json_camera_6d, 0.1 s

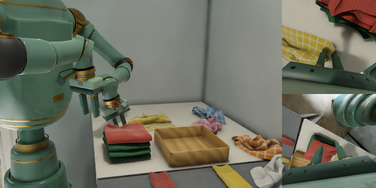R -167 60 850, 8 93 35, -82 -14 56, 40. L -82 146 1092, 25 88 40, -86 40 -32, 21. Base. Camera 1222, 1 -97 -24
{"right": {"position": [-0.167, 0.060, 0.850], "rotation": [-0.572, 0.331, -0.750, -0.817, -0.143, 0.559], "gripper": 0.040}, "left": {"position": [-0.082, 0.146, 1.092], "rotation": [0.437, 0.268, -0.858, -0.862, 0.396, -0.316], "gripper": 0.021}, "base": [0.000, 0.000, 0.000]}

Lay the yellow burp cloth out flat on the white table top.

{"right": {"position": [-0.167, 0.060, 0.851], "rotation": [-0.572, 0.331, -0.750, -0.817, -0.143, 0.559], "gripper": 0.040}, "left": {"position": [-0.086, 0.143, 1.090], "rotation": [0.438, 0.269, -0.858, -0.862, 0.396, -0.316], "gripper": 0.030}, "base": [0.000, 0.000, 0.000]}
